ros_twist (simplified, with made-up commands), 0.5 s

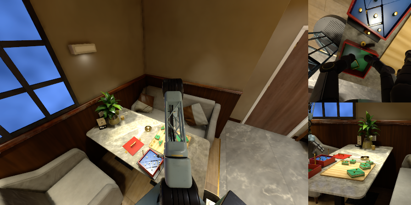R 316 -229 180, 0 0 -100, 70 -72 0, 25, tips 0 -25 176, 30 125 157, 0 23 178, -30 125 157. Base. Camera 11 150 1173, 67 -50 -55, -60 -80 0

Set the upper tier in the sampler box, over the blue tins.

twist: {linear: {x: -0.110, y: -0.088, z: -0.088}, angular: {x: -0.01, y: 0.00, z: -0.62}}
gripper: {position: 0.024}
thumb: {thumb_x: 0.000, thumb_y: 0.000, thumb_z: 0.000}
index: {index_x: 0.000, index_y: 0.000, index_z: 0.000}
middle: {middle_x: 0.000, middle_y: 0.000, middle_z: 0.000}
ring: {ring_x: 0.000, ring_y: 0.000, ring_z: 0.000}
cmd_vel: {linear: {x: 0.000, y: 0.000}, angular: {z: 0.000}}
